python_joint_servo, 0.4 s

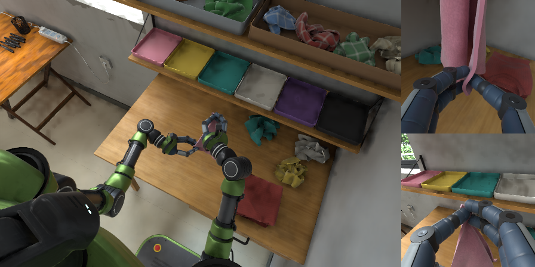R joints -13 6 123 58 -68 56, 604 18 1211, 89 42 -20, 43 -90 -1, 0, tips 0 -6 145, 12 4 146, -12 5 147. L joints 11 9 81 78 -110 6, 565 83 979, 51 -82 -26, -85 -52 0, 0, tips 0 8 146, 12 -6 147, -12 -6 148. Torso joints 698. Base. Camera 98 -175 2017, 45 22 -86, 46 -89 1
right.servo_j([-0.224, 0.097, 2.155, 1.013, -1.194, 0.976])
right.gripper.move(0.000)
right.move_thumb(0.000, -0.006, 0.145)
right.move_index(0.012, 0.004, 0.146)
right.move_middle(-0.012, 0.005, 0.147)
left.servo_j([0.190, 0.158, 1.412, 1.361, -1.917, 0.096])
left.gripper.move(0.000)
left.move_thumb(0.000, 0.008, 0.146)
left.move_index(0.012, -0.006, 0.147)
left.move_middle(-0.012, -0.006, 0.148)
torso.move(0.698)
base.move(0.000, 0.000, 0.000)

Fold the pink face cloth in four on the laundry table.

right.servo_j([-0.215, 0.095, 2.154, 1.022, -1.197, 0.972])
right.move_thumb(0.000, 0.013, 0.135)
right.move_index(0.012, -0.010, 0.139)
right.move_middle(-0.012, -0.010, 0.139)
left.servo_j([0.183, 0.159, 1.413, 1.359, -1.912, 0.099])
left.move_thumb(0.000, -0.010, 0.138)
left.move_index(0.012, 0.008, 0.141)
left.move_middle(-0.012, 0.009, 0.141)
base.move(-0.020, 0.097, 0.000)
